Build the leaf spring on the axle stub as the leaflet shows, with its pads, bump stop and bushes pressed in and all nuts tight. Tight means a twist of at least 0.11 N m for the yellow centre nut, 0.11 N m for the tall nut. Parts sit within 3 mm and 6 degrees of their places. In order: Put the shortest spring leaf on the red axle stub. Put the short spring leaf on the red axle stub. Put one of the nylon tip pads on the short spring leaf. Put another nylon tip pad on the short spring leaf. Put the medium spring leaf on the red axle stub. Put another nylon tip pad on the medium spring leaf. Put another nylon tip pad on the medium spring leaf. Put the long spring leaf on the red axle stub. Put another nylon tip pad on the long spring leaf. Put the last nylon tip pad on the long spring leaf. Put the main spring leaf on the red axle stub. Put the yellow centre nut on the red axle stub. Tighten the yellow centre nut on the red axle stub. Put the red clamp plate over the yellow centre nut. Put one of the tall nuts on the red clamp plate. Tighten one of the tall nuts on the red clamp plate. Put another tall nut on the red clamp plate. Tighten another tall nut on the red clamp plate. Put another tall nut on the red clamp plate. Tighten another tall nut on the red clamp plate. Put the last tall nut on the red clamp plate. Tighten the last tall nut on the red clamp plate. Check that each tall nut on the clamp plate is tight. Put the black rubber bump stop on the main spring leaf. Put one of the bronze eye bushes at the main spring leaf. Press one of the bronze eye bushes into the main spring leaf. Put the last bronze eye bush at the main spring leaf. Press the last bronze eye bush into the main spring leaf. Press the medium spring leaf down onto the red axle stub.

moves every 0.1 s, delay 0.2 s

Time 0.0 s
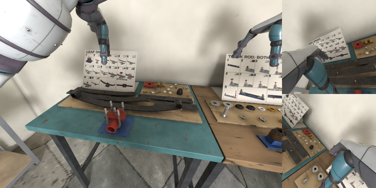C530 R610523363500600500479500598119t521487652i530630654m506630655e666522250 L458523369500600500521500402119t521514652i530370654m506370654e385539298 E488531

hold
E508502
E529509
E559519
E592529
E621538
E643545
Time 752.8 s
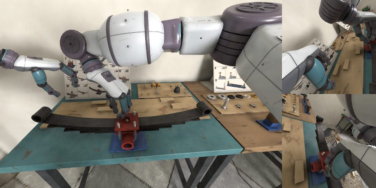C531 R475566330500600500581500442011t522538653i534573654m509567655e557502324 L412554356519597518431526432057t521481653i530403655m506404655e329522232 E496531

R499500500500529500500
R500500500500543500500t501515496i498491497m499496498e519499498
R501500500500547501500t502517495i497490496m499495497e527498496
R501499500500547501500t503520494i497489496m499494497e533497494
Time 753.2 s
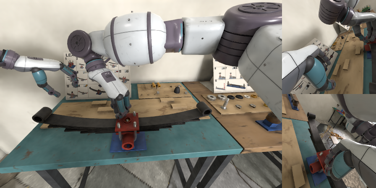C531 R475567330501600501562500422006t521541652i534571654m509565653e559502324 L412555356519596518431526432057t521481653i530403655m506404655e329522232 E496531

R501499500499548501500t504522492i498487495m499493496
R500500500499548501500t505526491i498486495m499492496e545517497
R501500500500548501500t506527490m500491496e550527497
R501500499500548502500i496486494m500492496
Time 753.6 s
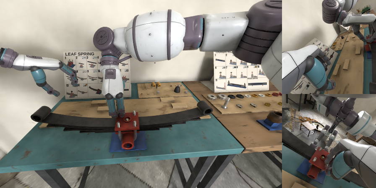C531 R475566330501600501498501400005t520542652i534571654m508565652e571500322 L412554356519596518431526432057t521481653i530403655m506404655e329522232 E496531

R501500499500548502500i496485494e549499483
R502500498500547501500e547495480
R501500498500547501500
R501500498500547502500m500494497
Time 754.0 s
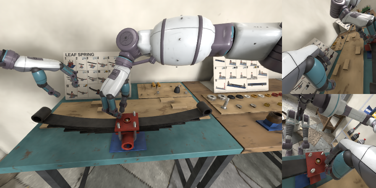C531 R474566331502600500434501425004t521542652i534571654m508563652e590506318 L412555356519596518431526432057t521481653i530403655m506404655e329522232 E496531

R501500497500546502500e531468471
R501500496500544501500
R500500496501539501500e508449470
R500500496501535501500e495442469
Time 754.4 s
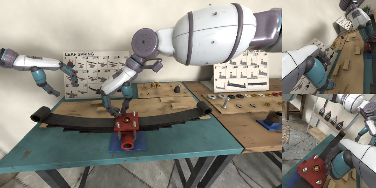C531 R474566331501600499401501483004t521543652i534571655m509563652e604497308 L412554356519597518431526432057t521481653i530403655m506404655e328522232 E496531

R500500496500531501500
R499500496500527500500e488463480
R499500495501525499500e494484491
R499500496501524500500t504526490i497485495m499492496e497495498
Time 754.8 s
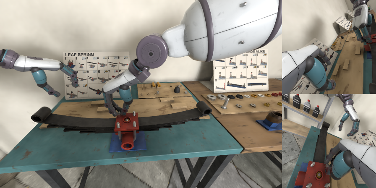C531 R475566331500600499405500533004t521543652i534571655m509563652e604475296 L412555356519597518431526432057t521481653i530403655m506404655e329522232 E496531

R498500496500517501500
R498500496500507500500e498499500
hold
Rt505528489i496482493m499489494
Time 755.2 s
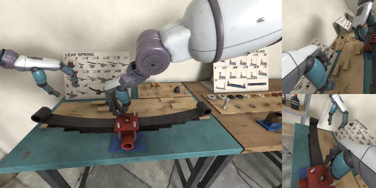C531 R475566331499600499419500558003t520543652i534571655m508564652e602471294 L412554356519597518431526432057t521481653i530403655m506404655e328522232 E496531

R498500497500500500500
R498500497500507500500e499502504
R498501497501516500500e498508508
R498501497501521500500e497514512
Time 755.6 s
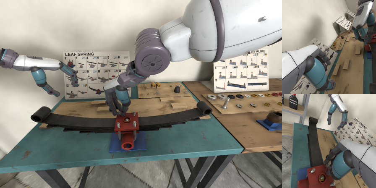C531 R475566331500600499420500560003t519543652i535570655m508563652e602471293 L412554356519597518431526432057t521481653i530403655m506404655e328522232 E496531

R498501497500523500500e495518516
R497501497500523499500e492519519
R497501498501523499500t508528490m500494498e488520520
R497501499501517500500t509528490i495482493m500497500e490515515
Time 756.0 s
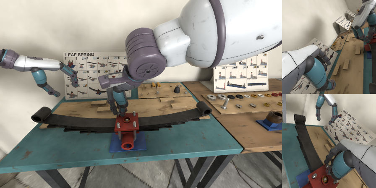C531 R475567331499600499442500582000t517544652i535570655m508558649e602477298 L412555356519597518431526432057t521481653i530403655m506404655e328522232 E496531

hold
Rt511526490i495480492
Rt506518494i497484494m500495498
Rt504516494i498486495
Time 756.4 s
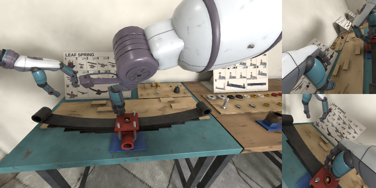C531 R475566331499600500459499591000t520552650i533568655m508557651e599482303 L412555356519597518431526432057t521481653i530403655m506404655e328522232 E496531

R497503500t502508498i499494498m500498499e499505503
R497501500500500499500t499500499i499501500m500500499e500509505
R497500500500504499500i499502500m499501499e498513509
R498500500500509500500t499500499i499502500m500502500e494514512
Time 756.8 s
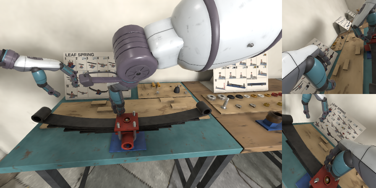C531 R475565331499600500459500591000t520551651i534567655m508557651e599482303 L412554356519597518431526432057t521481653i530403655m506404655e328522232 E496531

R498500500500513500500t500500499i500502500m500502500e490515513
R498501499501515500500t500499500i500503500m500503501e487516514
R498502499501515500500t500495500i500507500m500509501e486517515
R498503500500513499500t500487502i500509500m500520503
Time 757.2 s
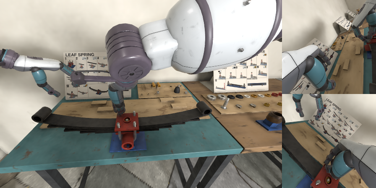C531 R475565331499600499473500596000t520550650i533570655m508558650e597487307 L412554356519597518431526432057t521481653i530403655m506404655e328521232 E496531

R498504499500509499500t501483503m501523503e488505508
R499506498t501481504m501517503
R500506499t502484503m501504502
Rt500498501m501498501
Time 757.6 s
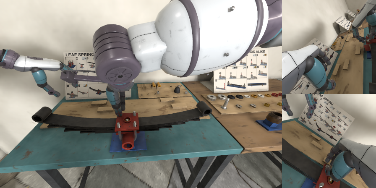C531 R475566331499600500489500599020t521538652i533579655m508579653e593492312 L412555356519597518431526432057t521481653i530403655m506404655e329522232 E496531

Rt500505500
Rt500508500
hold
hold
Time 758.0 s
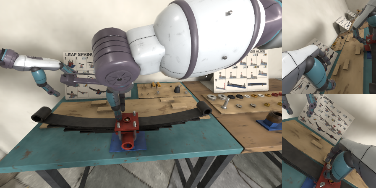C531 R475566331500600500489500599026t521533654i533579655m509580654e592493312 L412554356519597518431526432057t521481653i530403655m506404655e329522232 E496531

hold
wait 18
R501501500t500504500i500497500m500497500
Rt500506500i500495500m500495500
R501501500t499506500i500494500m500495500
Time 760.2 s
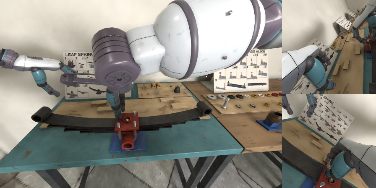C531 R475566331500600500489500599022t522536654i533579655m509579654e592493312 L412554356519597518431526432057t521481653i530403655m506404655e329522232 E496531

R501501500i500494500m500495500
Rt499501499i500494500m500495500
Ri500494500m500495500
Rt500508498i500497499m499498499
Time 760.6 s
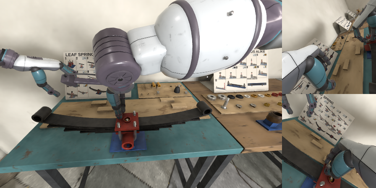C531 R475567331500600500489500599012t522541654i533572655m509573655e593493312 L412554356519596518431526432057t521481653i530403655m506404655e329522232 E496531

R500501500500501500500t501521494i499493497m499494497
R500500500500507500500t503531489i498489495m499490494
R501500500500514500500t503533487i497486494m499488494e486501506
R500500501500517500500i497485494
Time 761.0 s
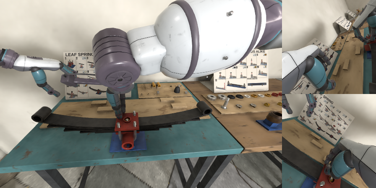C531 R475567330500600500491500600007t522542653i534570655m509571654e592493312 L412554356519596518431526432057t521481653i530403655m506404655e329522232 E496531

R500500502500518500500
R501500502500519500500
R501500502500519499500
R500500502500518499500
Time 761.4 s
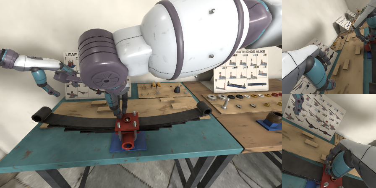C531 R475567330499600500515500599003t520545653i535569654m508568653e586493315 L412554356519597518431526432057t521481653i530403655m506404655e329522232 E496531

R500500502500517499500
R501500502501511500500
R501500502501505500500t507530488
hold
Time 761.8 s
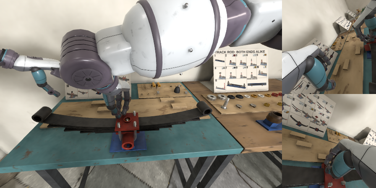C531 R475567330500600500538500592003t519545653i535568654m508568653e578491317 L412554356519597518431526432057t521481653i530403655m506404655e329522232 E496531

hold
hold
Rt508530488i496486494
hold
hold
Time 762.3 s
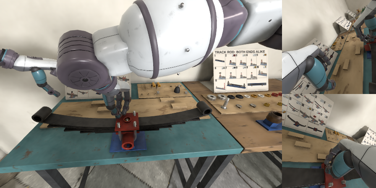C531 R475567330500600500540500592003t519545653i535569654m508568653e576491317 L412554356519596518431526432057t521481653i530403655m506404655e329522232 E496531

hold
Rt508530488i495485493m500491496
hold
hold
Rt504530488i497486494m500490495
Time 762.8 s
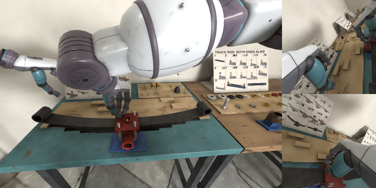C531 R475567330500600500540500592003t520545653i535569654m508568653e576491317 L412554356519596518431526432057t521481653i530403655m506404655e329522232 E496531

hold
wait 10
R501500503500501500500
R501500502500508500500e493496500
R501500502500514500500
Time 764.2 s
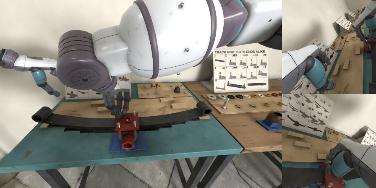C531 R475567330500600500540500592003t521545653i534570654m509568653e576491317 L412554356519596518431526432057t521481653i530403655m506404655e329522232 E496531

R500500502500517500500
R500501502500519500500
R500501502500519500500
R501501502500518500500e485496501
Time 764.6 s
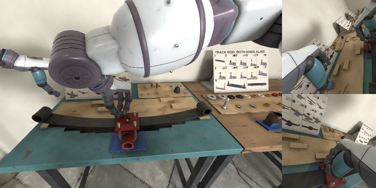C531 R475567330500600500554500584003t520545653i535569654m509568653e572490318 L412554356519596518431526432057t521481653i530403655m506404655e329522232 E496531

R501501501500518500500e484487496
R501501501501518500500e484481493
R501501501501512500500t506530488i496487495
hold
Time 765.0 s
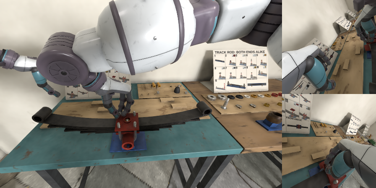C531 R475567330500600500574500567003t519545653i535569654m509569653e565488318 L412555356519597518431526432057t521481653i530403655m506404655e329522232 E496531

hold
hold
hold
hold
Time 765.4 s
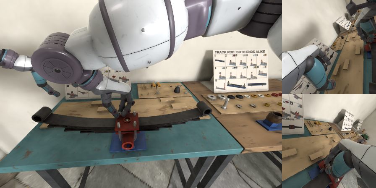C531 R475567330501600500580499560003t519545653i534570654m509569653e562485317 L412554356519596518431526432057t521481653i530403655m506404655e329522232 E496531

Rt508529488i496486494m499488494
hold
hold
hold
hold
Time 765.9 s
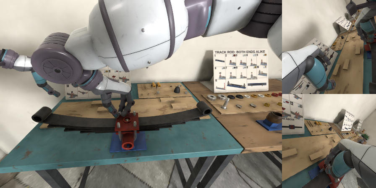C531 R475567330501600500580499560003t519545653i534569654m508569653e562485316 L412554356519596518431526432057t521481653i530403655m506404655e329522232 E496531

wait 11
Rt509529488
hold
R502501501500504501500
R502501501500510501500e496499500
R502501501500514500500
R502501502500515500500
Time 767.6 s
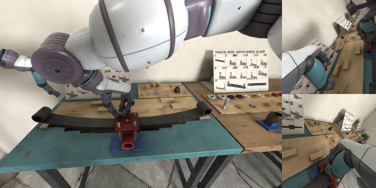C531 R475567330500600500581500558003t520545653i534570654m508569653e562485317 L412554356519596518431526432057t521481653i530403655m506404655e329522232 E496531

R502501501500515500500
R502501501500515500500
R502501501500512500500
hold
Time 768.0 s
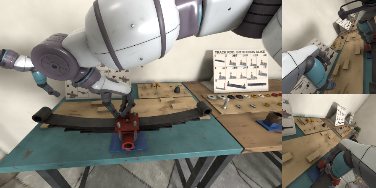C531 R475567330500600501592500539003t520545653i534570654m508569653e557485317 L412555356519596518431526432057t521481653i530403655m506404655e329522232 E496531

hold
hold
hold
hold
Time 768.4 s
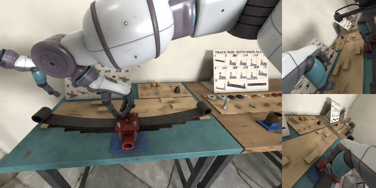C531 R475567330500600500595500532003t520545653i534569654m508569653e557485317 L412555356519596518431526432057t521481653i530403655m506404655e329522232 E496531

hold
hold
hold
hold
Rt510530488
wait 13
Rt509528489
Rt505514496i498493498m500495498
R502500500t500499500i500501500m500500501
R502499500m500501500
hold
R501499500t501501500i500501500m500502500
Rt501500500i500501500m500503500
Rt501497499i500506499m500506500
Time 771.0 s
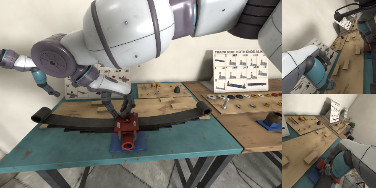C531 R475567330500600500595500532008t519541653i534571654m508569653e557485317 L412555356519597518431526432057t521481653i530403655m506404655e329522232 E496531

Rt502495499i500508500m500508501
Rt502494499i499508500m501506501
Rt501497500i499503500
Ri499500500
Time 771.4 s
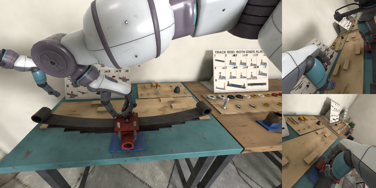C531 R475567330500600500595500532019t521538653i535578654m508577654e557485317 L412555356519597518431526432057t521481653i530403655m506404655e329522232 E496531

Rt500501501m500501501
hold
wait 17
R500500500500481500500e510497497
R499500501500461500500
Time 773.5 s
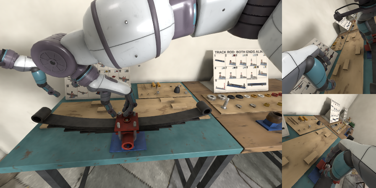C531 R475567330500600500595500532022t522536653i533579654m509579655e557485317 L412555356519597518431526432057t521481653i530403655m506404655e329522232 E496531

R500499500500451500500e535499495
R501499499500449501500
R502500499500447501500e552507494
R502501500500450501500
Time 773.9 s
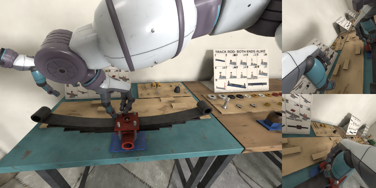C531 R475566330500600500565500576022t522536653i533579654m509579655e565484316 L412554356519596518431526432057t521481653i530403655m506404655e329522232 E496531

R501501501501468501500
R501503500500488501500e518516501
R499501500500498501500
hold
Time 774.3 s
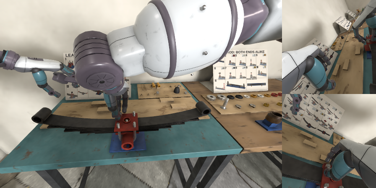C531 R475567331501600500514500599022t522536654i533579654m509579655e582489314 L412555356519597518431526432057t521481653i530403655m506404655e328522232 E496531

R500501500
hold
Rt500502500m500498500
Rt500505500i500496501m500494500
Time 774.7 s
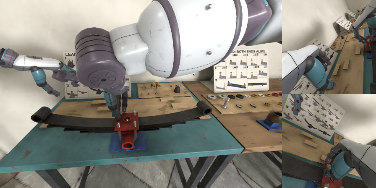C531 R475566330500600500514500599021t522537653i533579654m509579655e584490314 L412554356519596518431526432057t521481653i530403655m506404655e329522232 E496531

hold
Rt500506500i500495500m500494500
Rt500506500i500494500m500494500
Rt500503499i500493499m500499499
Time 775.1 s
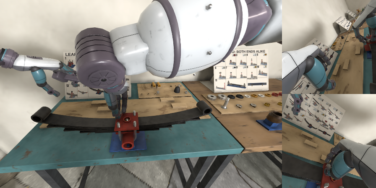C531 R475566330500600500514500599014t522540654i533576655m509574655e585490314 L412554356519596518431526432057t521481653i530403655m506404655e329522232 E496531

Rt500501499i500494499
Rt500508498i500497499m500495498
Rt501520494i499493497m499489496
Rt503530489i497489495m499485494
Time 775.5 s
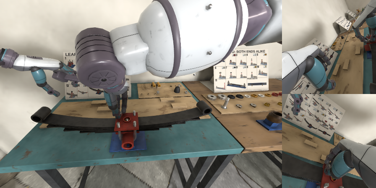C531 R475566330500600500514500599010t522541654i534570655m509573654e585490314 L412554356519597518431526432057t521481653i530403655m506404655e329522232 E496531

R500501501500501500500t503533487i497487495m499485493
R500501501500510500500t503531487
R500501501500519500500
R500501501500523500500
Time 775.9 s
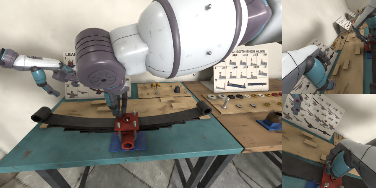C531 R475566330499600500515500599005t522544653i534569654m509570654e584490314 L412554356519596518431526432057t521481653i530403655m506404655e329522232 E496531

R500501501500524499500
R501501501500525499500e473494504
R501501501500525500500t507531488m498484492
R502501501500524500500
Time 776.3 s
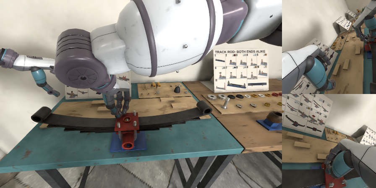C531 R475567330500600500546500589004t518544653i534568654m509571655e575489316 L412554356519597518431526432057t521481653i530403655m506404655e329522232 E496531

R502501500500524500500t510531488i497490496m498483492e480499503
R502501500500525500500e480492499
R502500500499525500500t512531488m499483492e479481493
R502500499499525500500
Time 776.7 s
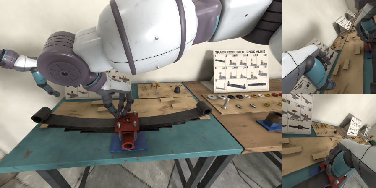C531 R475567330500600501573500568004t516545653i534567654m508571655e566488318 L412555356519597518431526432057t521481653i530403655m506404655e329522232 E496531

R502500499500524499500e484493498
R503500499500516499500
Rt514531488
hold
